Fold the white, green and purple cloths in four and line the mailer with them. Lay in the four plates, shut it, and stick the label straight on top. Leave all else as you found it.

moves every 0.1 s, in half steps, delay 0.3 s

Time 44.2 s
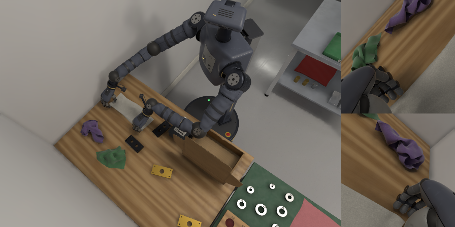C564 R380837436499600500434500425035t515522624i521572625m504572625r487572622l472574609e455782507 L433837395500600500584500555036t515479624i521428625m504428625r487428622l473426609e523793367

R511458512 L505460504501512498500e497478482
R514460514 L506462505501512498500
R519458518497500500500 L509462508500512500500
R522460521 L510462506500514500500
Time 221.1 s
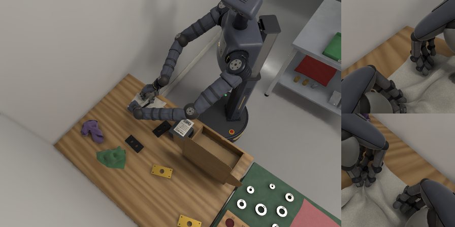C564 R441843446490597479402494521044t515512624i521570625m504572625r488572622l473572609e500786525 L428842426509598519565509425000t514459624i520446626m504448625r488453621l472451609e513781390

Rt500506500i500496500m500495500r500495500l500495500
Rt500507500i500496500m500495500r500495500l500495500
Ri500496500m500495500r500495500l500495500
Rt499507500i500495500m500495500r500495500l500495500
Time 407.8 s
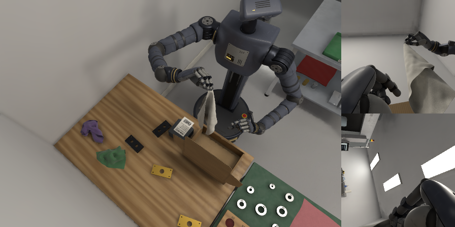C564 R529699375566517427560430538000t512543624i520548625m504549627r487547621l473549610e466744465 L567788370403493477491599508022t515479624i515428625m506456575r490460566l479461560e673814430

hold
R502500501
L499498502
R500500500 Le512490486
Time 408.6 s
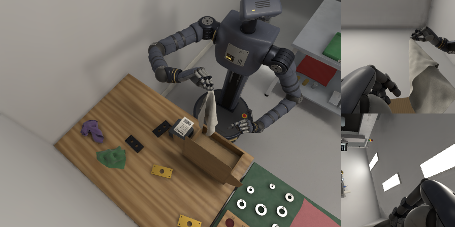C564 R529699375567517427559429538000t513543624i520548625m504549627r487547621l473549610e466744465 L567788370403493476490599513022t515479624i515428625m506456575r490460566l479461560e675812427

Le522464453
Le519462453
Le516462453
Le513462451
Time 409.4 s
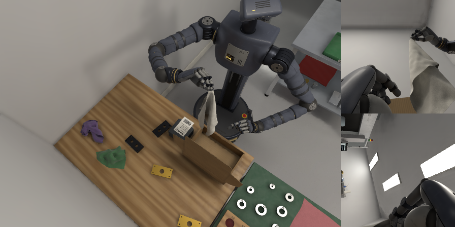C564 R529699375567517427560429538000t513543624i520548625m504549627r487547621l473549610e466744465 L567788370403493476490599513022t515479624i515428625m506456575r490460566l479461560e682797407

Le497466461
Le495464462
Le493466462
Le491466464
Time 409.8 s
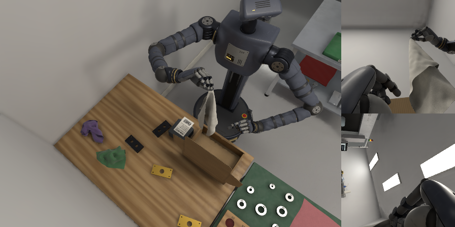C564 R529699375567517427560429538000t513543624i520548625m504549627r487547621l473549610e466744465 L567788370403493476490599513022t515479624i515428625m506456575r490460566l479461560e682789398

L500500500504500501500e490474471
R501500498501500498500 L500502497513498503500e492492488
L498506496520496507500
R504500498503502497500 L498506496524494509500
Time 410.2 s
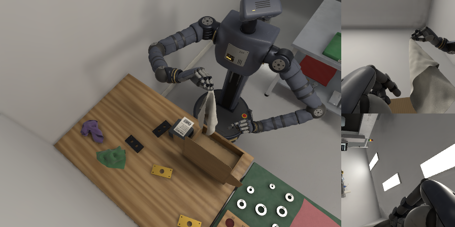C564 R529699375567517427560429538000t513543624i520548625m504549627r487547621l473549610e466744465 L567788370403493476489598514022t515479624i515428625m506456575r490460566l479461560e680782391

R504500495 L495506496525492511500
R504500495503500497500 L493506496524490512500
R504500495503500497500 L491506498524490512500
R504500495503500497500 L491506498524490512500
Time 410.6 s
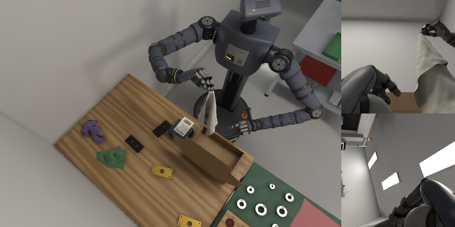C564 R530699374566517427559427536000t512543624i520548625m504549627r487547621l473549610e466744465 L567789369405491471482594530022t515479624i515428625m506456575r490460566l479461560e679785392

R505500497503500497500 L490508499524490512500
R504500495503502497500 L489506501524490512500
R503500497503502497500 L486506501524488512500e474532509
R503500497503500497500 L484508500525488513500
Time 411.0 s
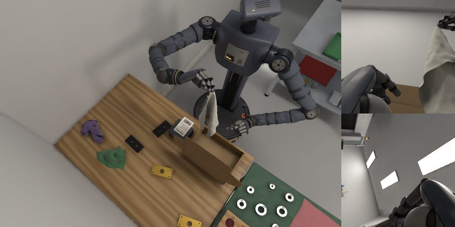C564 R531699373567517428557425535000t512543624i520548625m504549627r487547621l473549610e467744464 L565791368408489462472585544022t515479624i515428625m506456575r490460566l479461560e675792394

R504500495503500497500 L483508501524488515500
R504500495503502497500 L483506501525488513500
R504500495503502497500 L482504500525488513500
R504498495503500497500 L480504502524490515500
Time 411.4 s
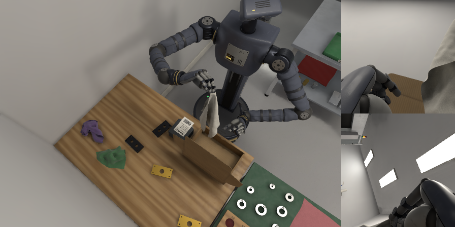C564 R531699372567517427555423533000t513543624i520548625m504549627r487547621l473549610e467745464 L562793368413488452459572556022t515479624i515428625m506456575r490460566l479461560e669800397

R504498495504500495500 L480506502524490515500
R505500494 L480506502525490513500
R507502495503502497500 L482504500522488514500
R505500497504502495500 L482502500522490514500
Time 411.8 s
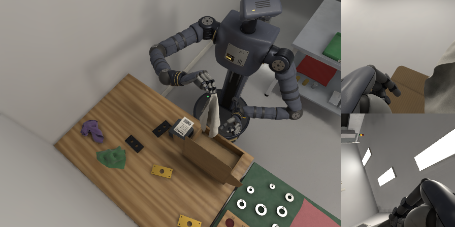C564 R532699371567517427553421531000t513543624i520548625m504549627r487547621l473549610e467745463 L558794367418489444448556564022t515479624i515428625m506456575r490460566l479461560e661808402

R503498497 L482502500522490514500e456524515
R504498495503500497500 L480502502520490514500
R505500494504500495500 L480502502518490515500
R505500494504502495500 L480502502517490517500
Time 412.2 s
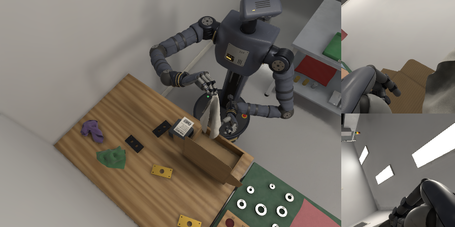C564 R533699370566517427552419528000t513543624i520548625m504549627r487547621l473549610e468745462 L554794367424491436438539568022t515479624i515428625m506456575r490460566l479461560e652814406

R505500494503502497500 L479500500517490517500
R504500495503500497500 L479500500517488517500
R504500495505500497500 L479500500516488519500
R504498495505502497500 L480500502516490519500
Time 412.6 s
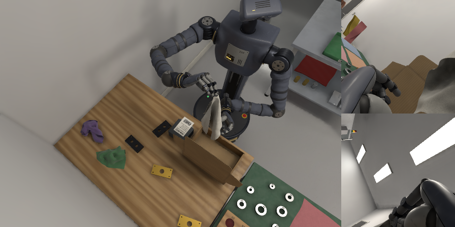C564 R534699369566517427550417526000t513543624i520548625m504549627r487547621l473549610e468746462 L550795367430491429429522567022t515479624i515428625m506456575r490460566l479461560e642819411

R504498495503502497500 L482500503513490516500
R504500495 L485500503508492512500
R503500497501500498500 L492500501506496508500e477500502
R501500498501500498500
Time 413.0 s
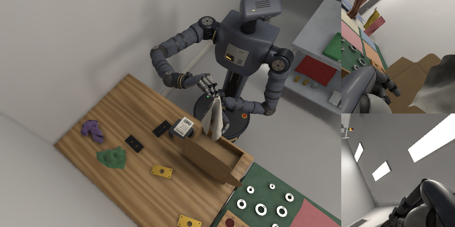C564 R535699368566517427548415523000t513543624i520548625m504549627r487547621l473549610e469746461 L546795367437491423422504562022t515479624i515428625m506456575r490460566l479461560e631822416

L500498500
hold
hold
hold
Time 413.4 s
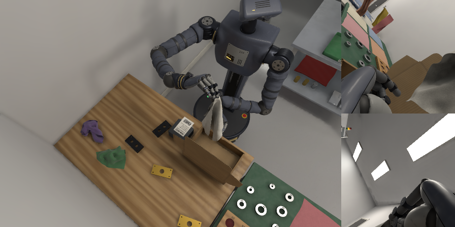C564 R535699367566517427547415523000t513543624i520548625m504549627r487547621l473549610e469746461 L545795367439491421421500561022t515479624i515428625m506456575r490460566l479461560e628822416

hold
L501502496499498502500
L504506493496494502500
L504508485493490505500
L504510480492488506500
L502508476490488505500
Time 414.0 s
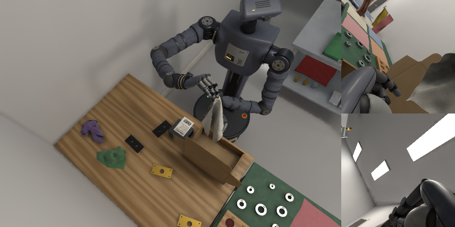C564 R535699367566517427547415523000t513543624i520548625m504549627r487547621l473549610e469746461 L545795367440490421420500560022t515479624i515428625m506456575r490460566l479461560e628822416

L499504476490488505500
L495500478493490505500
L492494478493490505500
L490486478495492503500
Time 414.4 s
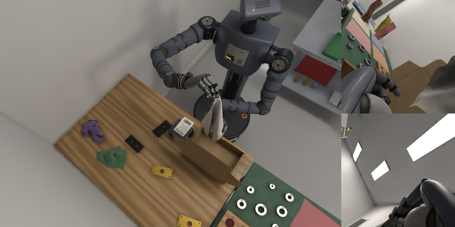C564 R535699367566517427547415523000t513543624i520548625m504549627r487547621l473549610e469746461 L546797362448483417415500553022t515479624i515428625m506456575r490460566l479461560e625821415

L488480480495494503500
L492482488496496502500
L495486493
hold
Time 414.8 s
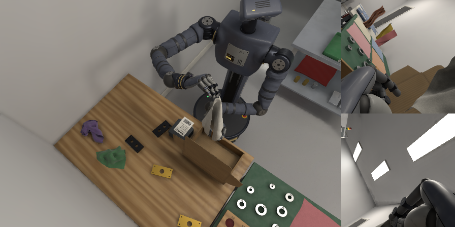C564 R535699367566517427547415523000t513543624i520548625m504549627r487547621l473549610e469746461 L544795357454477414412500547022t515479624i515428625m506456575r490460566l479461560e619820414

hold
L500500500
hold
hold
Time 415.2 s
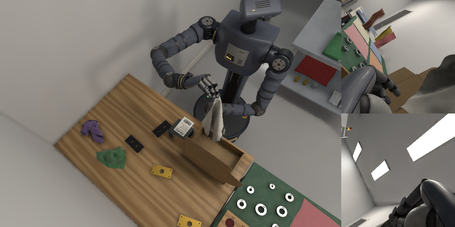C564 R535699367566517427547415523000t513543624i520548625m504549627r487547621l473549610e469746461 L543792356455476414411500546022t515479624i515428625m506456575r490460566l479461560e618820413

L500496500
L502492501
hold
L500498500
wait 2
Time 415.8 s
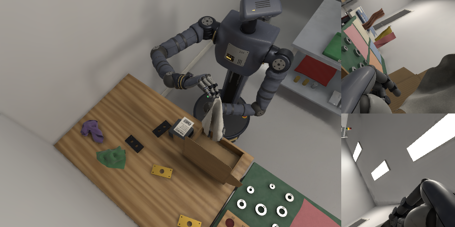C564 R535699367566517427547415523000t513543624i520548625m504549627r487547621l473549610e469746461 L543791356455476414411500546022t515479624i515428625m506456575r490460566l479461560e618819413

hold
Lt500495500i500504500
hold
Lt500495500i500504500
Lt500496500i500504500
Lt500496500i500504500
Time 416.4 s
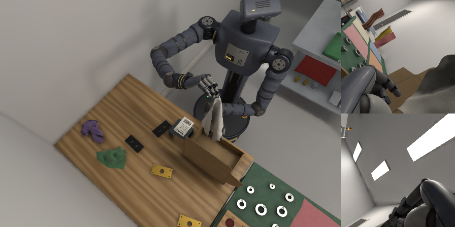C564 R535699367566517427547415523000t513543624i520548625m504549627r487547621l473549610e469746461 L543791356455476414411500546017t515475624i515430625m506456574r490460566l479461560e618819413

Lt500496500i500504500
Lt500496500i500505500
Lt500496500i500505500
Lt499496500i500505500
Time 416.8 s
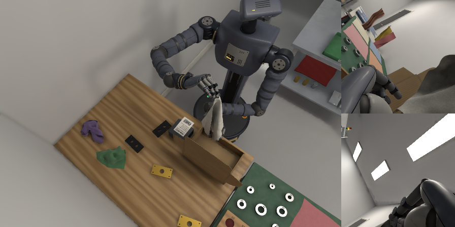C564 R535699367566517427547415523000t513543624i520548625m504549627r487547621l473549610e469746461 L543791356455476414411500546010t515470624i515435625m506456574r490460566l479461560e618819413

Lt499496500i500505500
Lt500496500i501505500
Lt500496500i500505500
Lt500496500i500505500
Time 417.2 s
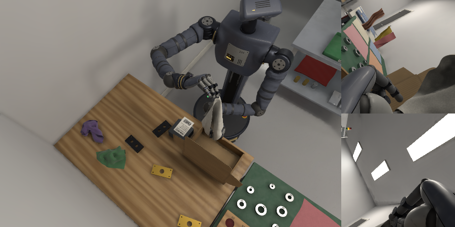C564 R535699367566517427547415523000t513543624i520548625m504549627r487547621l473549610e469746461 L543791356455476414411500546002t515466624i516441626m506456574r490460566l479461560e618819413

Lt500496500i501505500
Lt500496500i501506499
Lt500495500i501506498
Lt500494500i501506498
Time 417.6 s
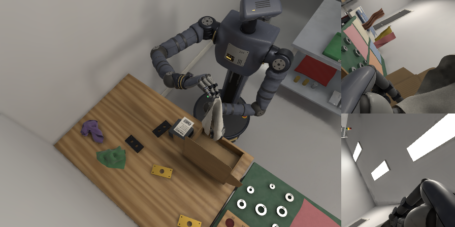C564 R535699367566517427547415523000t513543624i520548625m504549627r487547621l473549610e469746461 L543791356455476414411500546000t515461625i516446626m506456574r490460566l479461560e618819413

Li500503499
Lt501491496i501509497m500500499r500500499l500500499
Lt502486494i502515495m500500497r500500497l500500497
Lt502483493i503518493
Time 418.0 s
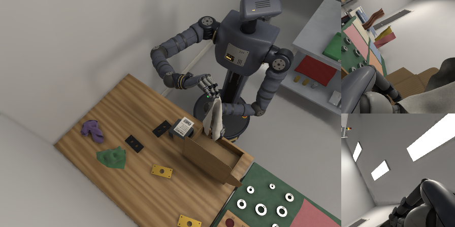C564 R535699367566517427547415523000t513543624i520548625m504549627r487547621l473549610e469746461 L543791356455476414411500546000t514460626i516447626m506456575r490460566l479461560e618819413

Lm500500497r500500497l501500497
Lm500500497r500500497
Lm500500497r500500497l501499498
Lm500500497r500500497l500500498
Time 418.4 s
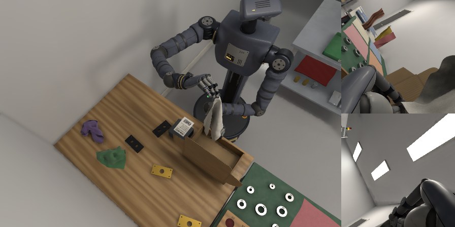C564 R535699367566517427547415523000t513543624i520548625m504549627r487547621l473549610e469746461 L543791356455476414411500546000t514459625i521450626m506456571r490460563l479461557e618819413

Lm500500497r500500497l500500498
Lm500500497l500500498
Lm500500497r500499498l500499498
Lm500500497r500499498l500499498
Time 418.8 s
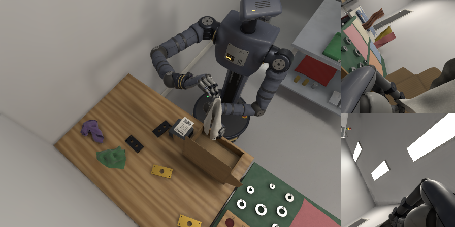C564 R535699367566517427547415523000t513543624i520548625m504549627r487547621l473549610e469746461 L543791356455476414411500546000t511457624i522451625m506456567r490460559l479460554e618819413

Lm500499498
Lm500499498r499499499l500499499
hold
Lr500498499
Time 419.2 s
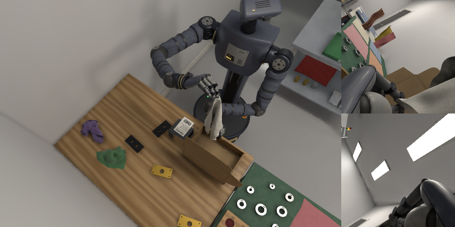C564 R535699367566517427547415523000t513543624i520548625m504549627r487547621l473549610e469746461 L543791356455476414411500546000t511457624i522452625m506456564r490459557l478459552e618819413

hold
hold
hold
hold
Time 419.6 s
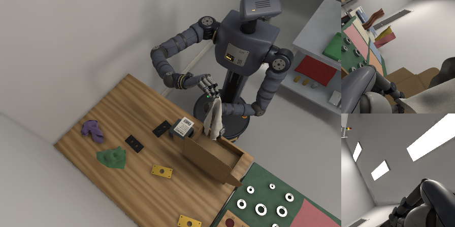C564 R535699367566517427547415523000t513543624i520548625m504549627r487547621l473549610e469746461 L543791356455476414411500546000t511456624i522452625m506455562r490458556l478458551e618819413

hold
hold
R499500502501500498500 L504498498501504498500
R495500503503502497500 L508498499503510497500
